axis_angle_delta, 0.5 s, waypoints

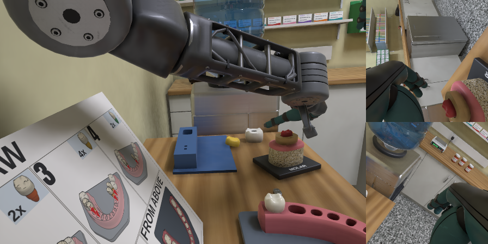R 590 -160 344, 0 0 -100, 100 0 0, 96, tips 15 -12 123, 21 106 124, 4 106 125, -13 107 122. L 582 26 131, 75 29 -59, -38 93 -2, 95, tips 15 11 123, 22 -104 125, 5 -93 126, -10 -40 66. Base. Camera -13 237 323, 95 9 -29, 7 -99 -8

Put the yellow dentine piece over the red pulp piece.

right position: 0.0 0.0 0.0
left position: 0.0 0.5 0.3; rotation: -0.47 0.51 0.72 2.1; gripper: 8.1; thumb: 0.0 -1.1 0.1; index: 0.1 0.9 0.0; middle: 0.1 -0.1 -0.1; ring: 0.0 0.0 0.0
